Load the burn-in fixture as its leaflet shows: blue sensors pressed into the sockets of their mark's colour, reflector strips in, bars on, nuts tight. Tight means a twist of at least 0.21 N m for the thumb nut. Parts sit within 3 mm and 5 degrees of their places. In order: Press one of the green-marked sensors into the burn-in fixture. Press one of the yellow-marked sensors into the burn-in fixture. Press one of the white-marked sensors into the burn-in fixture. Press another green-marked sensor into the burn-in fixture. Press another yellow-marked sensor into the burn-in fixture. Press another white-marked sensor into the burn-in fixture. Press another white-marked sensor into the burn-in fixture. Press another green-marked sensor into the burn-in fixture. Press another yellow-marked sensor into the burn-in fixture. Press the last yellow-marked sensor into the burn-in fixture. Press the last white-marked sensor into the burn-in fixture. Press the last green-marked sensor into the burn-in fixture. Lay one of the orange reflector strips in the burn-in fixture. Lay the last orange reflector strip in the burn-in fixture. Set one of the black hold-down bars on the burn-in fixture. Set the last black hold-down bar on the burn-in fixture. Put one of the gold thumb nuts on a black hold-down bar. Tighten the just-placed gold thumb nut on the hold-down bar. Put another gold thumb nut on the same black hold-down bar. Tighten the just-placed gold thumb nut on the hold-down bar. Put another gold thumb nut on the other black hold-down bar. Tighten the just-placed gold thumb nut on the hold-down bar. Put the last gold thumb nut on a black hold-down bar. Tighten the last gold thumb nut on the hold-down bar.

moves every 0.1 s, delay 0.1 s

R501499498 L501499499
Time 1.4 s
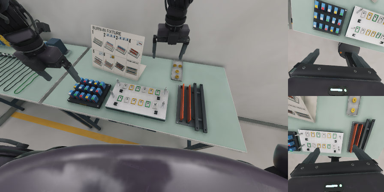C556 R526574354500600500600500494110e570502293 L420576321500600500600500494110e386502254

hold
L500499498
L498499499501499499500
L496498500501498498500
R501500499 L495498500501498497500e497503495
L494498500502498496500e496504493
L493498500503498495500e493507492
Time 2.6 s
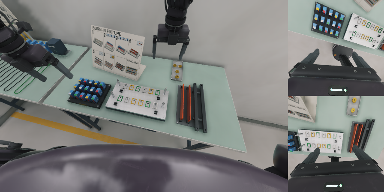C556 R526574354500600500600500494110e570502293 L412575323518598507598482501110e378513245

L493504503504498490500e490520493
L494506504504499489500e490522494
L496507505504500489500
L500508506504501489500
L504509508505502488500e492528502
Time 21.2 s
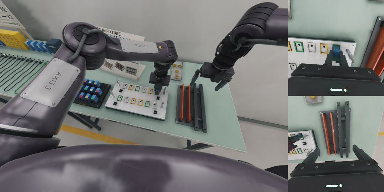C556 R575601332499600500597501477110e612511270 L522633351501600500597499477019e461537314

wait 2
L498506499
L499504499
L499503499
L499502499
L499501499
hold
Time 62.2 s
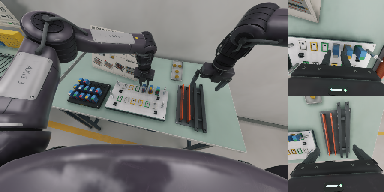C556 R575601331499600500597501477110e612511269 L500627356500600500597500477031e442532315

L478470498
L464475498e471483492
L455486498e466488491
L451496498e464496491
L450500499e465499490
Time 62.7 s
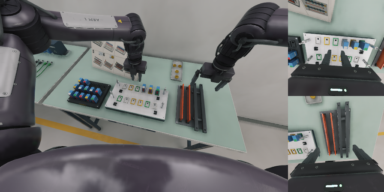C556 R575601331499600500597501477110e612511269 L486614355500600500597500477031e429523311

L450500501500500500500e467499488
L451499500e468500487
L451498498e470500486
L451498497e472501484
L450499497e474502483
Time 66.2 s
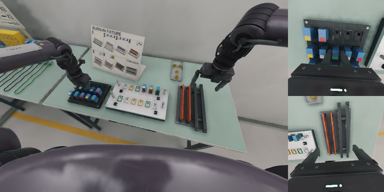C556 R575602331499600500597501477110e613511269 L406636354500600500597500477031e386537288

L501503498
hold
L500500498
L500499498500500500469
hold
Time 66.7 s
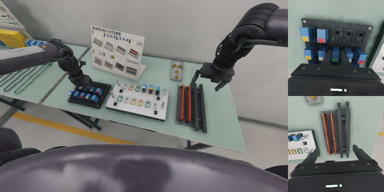C556 R575602331499600500597501477110e613511269 L406638354500600500598500478031e386538288

L501499499
hold
hold
hold
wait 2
L500495499
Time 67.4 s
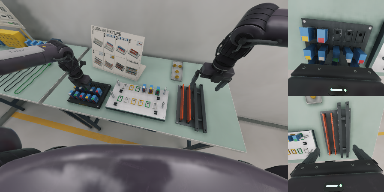C556 R575602331499600500597501477110e613511269 L406638354500600500598500478019e386538288

L500489499
L500483499
L500479498
L501473498
L501467498
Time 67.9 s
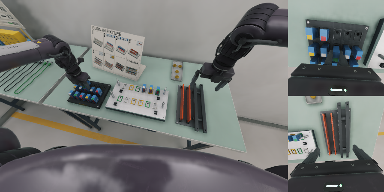C556 R575602331499600500597501477110e613511269 L406631354500600500598500478019e385536286

L503460498e502485498
L508457498e505483500
L520464500e509484506
L533475501e515482512
L541488501e518485515
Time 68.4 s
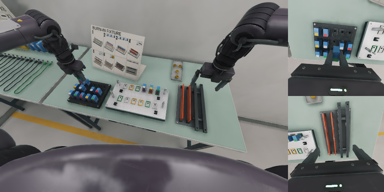C556 R575601331499600500597501477110e613511270 L410611354500600500598500478019e386529285

L545497501e519492517
L546499500e520496519
L546498500500501499500e522492519
L546498500e526488518
L546498500e527491518
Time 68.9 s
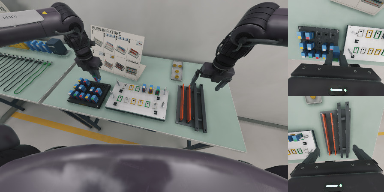C556 R575601331499600500597501477110e612511269 L434608355500600500597500477019e396523293

L545498500e527497518
L544498501e528499518
L544499502e530500518
L544500503e533500518
L545500502
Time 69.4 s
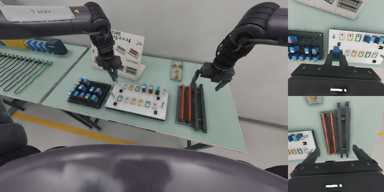C556 R575601331499600500597501477110e612511269 L459607356500600500597499477019e410519302

L546501501
L543507501
L538515501
L527523500
L517528500e519515508
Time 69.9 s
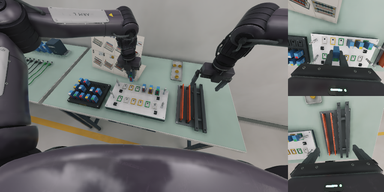C556 R575601331499600500597501477110e612511269 L483611358500600499597500477019e428523311

L507528499e511514506
L501525499
L499521499
L499516499
L499509499
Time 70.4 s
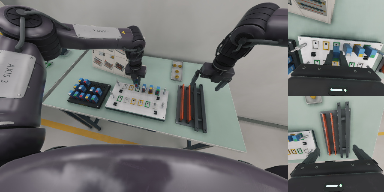C556 R575601331499600500597501477110e612511269 L488626358501600499597499477019e433530314

L499505499
L499502499
hold
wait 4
L498499498
hold
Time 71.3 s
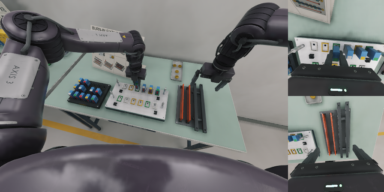C556 R575602331499600500597501477110e612511269 L488629358501600500597499477019e434532314

hold
hold
L499501499
L499502499
L499503499
L500503499
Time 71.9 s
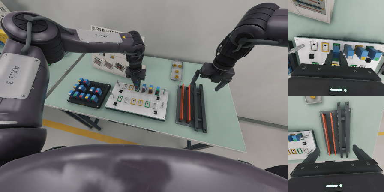C556 R575602331499600500597501477110e612511269 L488630358501600500597499477019e433532314

L499502498
L499502498
hold
hold
hold
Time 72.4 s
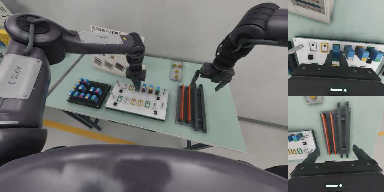C556 R575602331499600500597501477110e612511269 L488631358501600500597499477019e434533314

L499500499
L499501499
L499502499
L498503499
L498504499
hold
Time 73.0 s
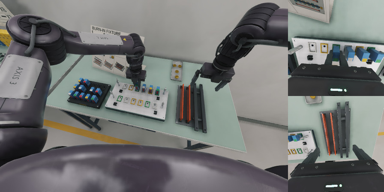C556 R575602331499600500597501477110e612511269 L488632358501600500597499477019e434534315

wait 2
L498502499
L498503498
hold
L498502499
L498502500
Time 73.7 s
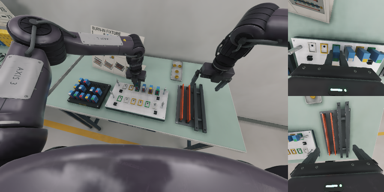C556 R575602331499600500597501477110e612511270 L488633358501600500597499477019e434534315

L498503500
hold
L498503499
hold
L498504499
hold
L498504499
L498505499
L498506498
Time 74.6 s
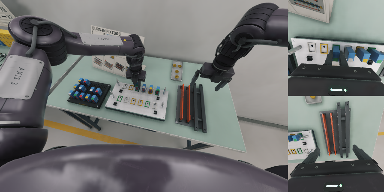C556 R575602332499600500597501477110e612511270 L488633359501600500597499477019e434535315

L499507498499500499500
L499507498
L499507498
L499508498500500500500
L499510498
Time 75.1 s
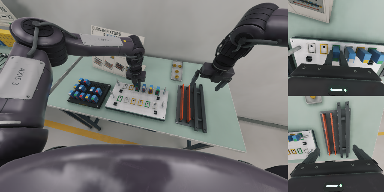C556 R575602332499600500597501477110e612512270 L489634359502600500597498477019e434535315

hold
L498511498499500500500
L498511498499500501500
hold
L497511498
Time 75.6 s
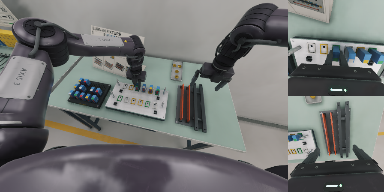C556 R575602332499600500597501477110e612512271 L489634359500600500597500477019e435536316

L499500500500500500500
hold
hold
hold
hold
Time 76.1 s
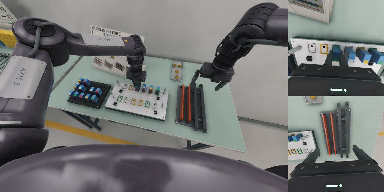C556 R575601332499600500597501477110e612511269 L489634358500600499597500477019e435535315

L499499500
L499497500
R499500499
hold
hold
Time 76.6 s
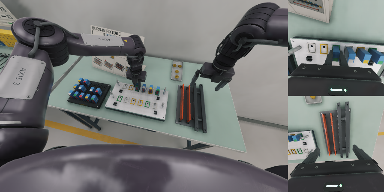C556 R575602331499600500597501477110e612511269 L488634358500600499597500477019e435535315

hold
hold
L499499499500500500500
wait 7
L499499499500500500515
L499499499500500500512
hold
hold
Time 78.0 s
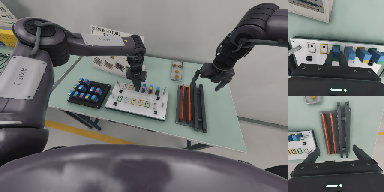C556 R575602331499600500597501477110e612511269 L489634358500600498597500477019e435535315

hold
hold
hold
hold
L499495499
L499489499501500500500
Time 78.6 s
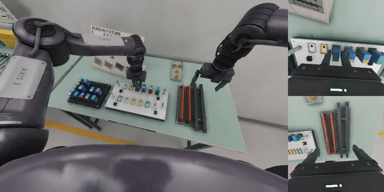C556 R575602331499600500597501477110e612511269 L489634358500600499597500477031e435535315

L499484500
L498479500
L496472500
L491468500
L478470501
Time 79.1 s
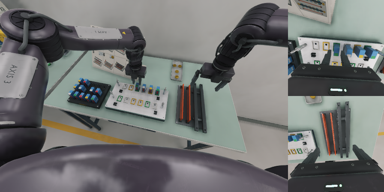C556 R575602331499600500597501477110e612512269 L488624359500600500597500477031e433530314

L466475503e477485491
L458485504500500499500e475490491
L454495505e474496491
L453500505
L454500505
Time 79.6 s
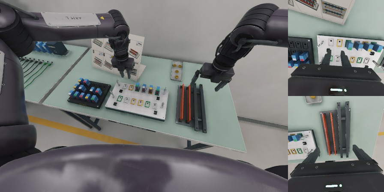C556 R575602331499600500597501477110e612512269 L470614361501600500597499477031e420524309

L453501505
L453500506
L454500505e484500491
L455500504e486499491
L454499505e487501492
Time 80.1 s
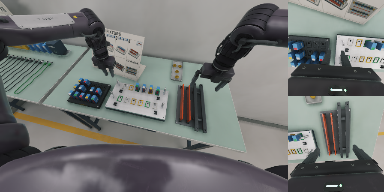C556 R575602331499600500597501477110e613512269 L444614364501600500597499477031e407524302

L454499506e489502493
L454499506e491502494
L454499505e493503495
L455499505e495503497
L455500505501499501500e498504500
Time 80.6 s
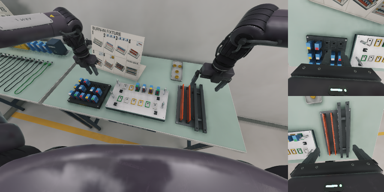C556 R575602331499600500597501477110e613512269 L419614368501600500597499477031e400525297

L456502506e501505502
L456504506
L463510505
L471517503
L481521501e503520508
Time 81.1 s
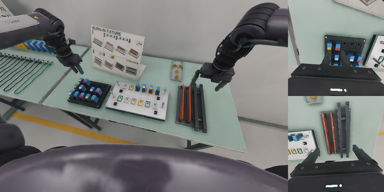C556 R575601331499600500597501477110e613511269 L395616372501600500597499478031e398528298

L491522500e502522507
L496519499e502518506
L499515498
L500510497
L501506498
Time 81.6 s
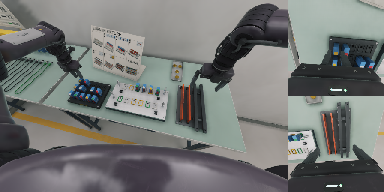C556 R575602331499600500597501477110e613512269 L389628372500600500597500478031e398537300

hold
hold
hold
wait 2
L502499497
hold
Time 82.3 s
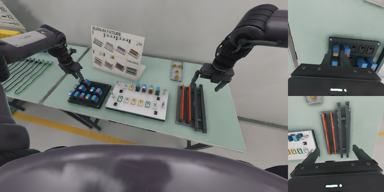C556 R575602331499600500597501477110e613512269 L389630372500600501597500478031e398538300

hold
hold
L501501498
L500504498
L500509498
L500512497
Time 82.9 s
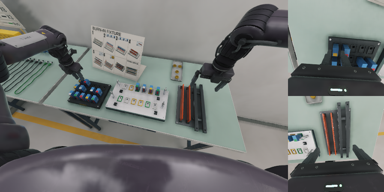C556 R575602331499600500597501477110e613512269 L389631372500600501597500478031e398539300

L500512497
L500509497e505512505
Re498501503 L500506497500501500500e505511505
L500505497
L501501498500500500500
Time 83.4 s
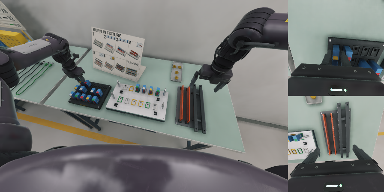C556 R575603331499600500597501477110e613512270 L389638371500600500597500477031e398544300

hold
hold
L501499498500500500469
hold
hold
hold
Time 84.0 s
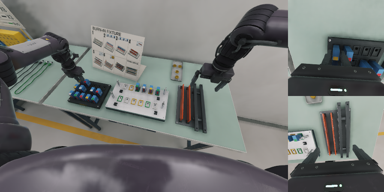C556 R575602331499600500597501477110e613512269 L389638371501600500597500477030e398543300

hold
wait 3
L500495499
L500490499
L500483498
L500477497
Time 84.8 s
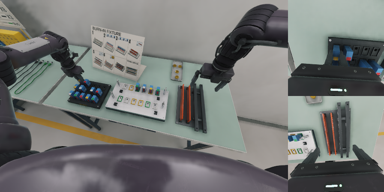C556 R575602331499600500597501477110e613512269 L389636371501600500597500477019e398542300

L500471497
L501467497
L505461497
L511459496
L525467495
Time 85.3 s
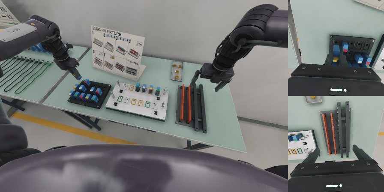C556 R575602331499600500597501477110e613512269 L390619371501600500597499477019e396535297

L539479494e507484500
L546490493e509485502
L548496492e508492504
L549499492e508496506
L548500492e512492508
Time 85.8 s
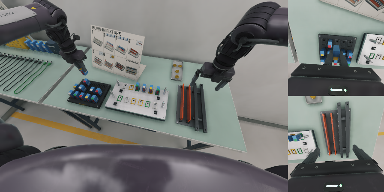C556 R575601331499600500597501477110e613511269 L410608369500600500597500477019e397526296

L547499492e515492509
L547498492e516496510
L548499492e518498512
L549499493e523493513
L548499493e525492513
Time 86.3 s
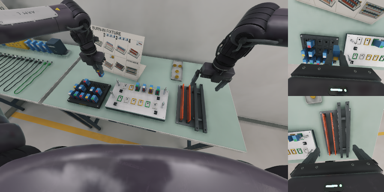C556 R575601331499600500597501477110e613512269 L436608365500600500597500477019e403523300

L547498492e525496513
L547498492
L546499493
L544504494
L541511495
